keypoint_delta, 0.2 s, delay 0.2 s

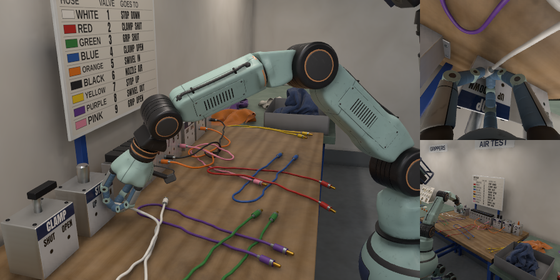R -227 409 801, -49 86 13, -27 -1 -96, 4, tips 0 -18 144, 5 5 145, -4 4 144. Base. Camera 461, 0 30 95, 100 1 0

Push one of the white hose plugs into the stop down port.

R484501505506500525493500475t500526484i469480469m530481469 B500500500
